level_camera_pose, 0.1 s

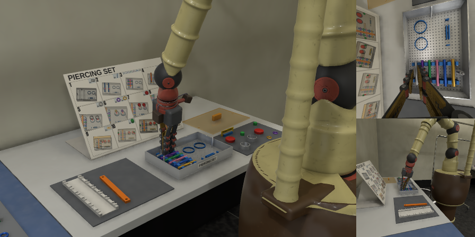R -31 563 1142, -2 96 28, 65 22 -72, 11. Base. Camera 605, 1 37 93, 100 -2 0
R492641536498596528565522428011 B500500500

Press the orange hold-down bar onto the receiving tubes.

R492639536497596528565522428011
